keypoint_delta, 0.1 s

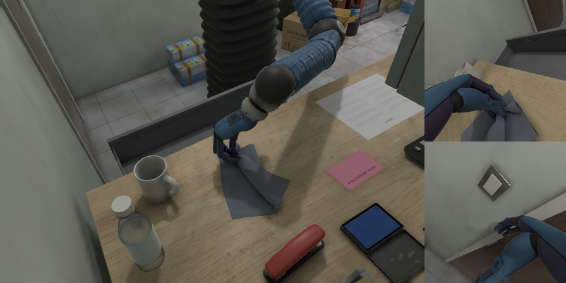R -611 261 1111, 0 100 0, -87 0 -49, 116, tips 15 -27 139, 23 111 142, 6 111 142, -11 111 137. L 2 597 549, 0 100 0, 99 0 15, 0, tips 14 -33 144, 23 -45 142, 6 -45 142, -10 -42 138. Camera 777, -6 71 71, 100 9 0

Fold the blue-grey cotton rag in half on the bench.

R500500500500500500500500500 L498502501501500498501500499t505455489i494521488m499513493r500500500
